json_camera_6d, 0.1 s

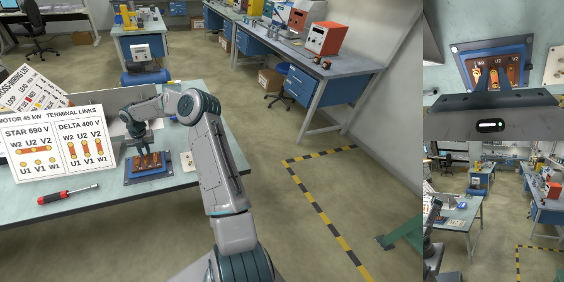R -306 58 892, 0 73 68, 97 -16 17, 21. Base. Camera 722, 0 -73 -68
{"arm": {"position": [-0.306, 0.058, 0.892], "rotation": [-0.230, -0.664, 0.712, 0.973, -0.157, 0.168], "gripper": 0.021}, "base": [0.000, 0.000, 0.000]}

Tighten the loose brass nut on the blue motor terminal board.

{"arm": {"position": [-0.306, 0.058, 0.892], "rotation": [-0.371, -0.633, 0.679, 0.928, -0.253, 0.272], "gripper": 0.011}, "base": [0.000, 0.000, 0.000]}
